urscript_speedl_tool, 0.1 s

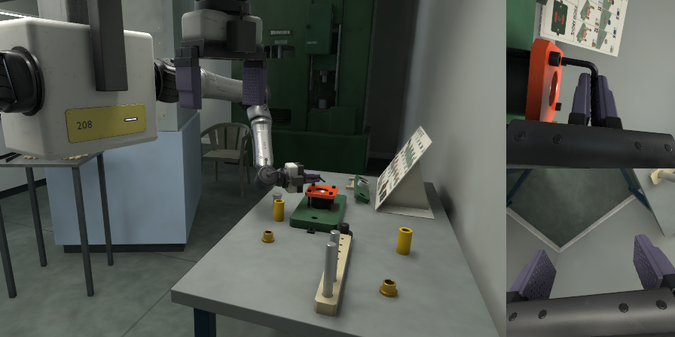R -39 30 484, 0 100 0, 75 0 66, 94. L 218 337 1166, 98 0 20, 0 -100 0, 6. Base. Camera 1288, 0 26 97, 100 -1 0

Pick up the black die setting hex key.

speedl(in_tool([0.000, 0.000, 0.000, 0.00, 0.00, 0.00]), a=5) # right
rq_move(0) # right
speedl(in_tool([0.001, -0.013, 0.002, 0.00, 0.00, 0.00]), a=5) # left
rq_move(255) # left
set_base([0.000, 0.000, 0.00])
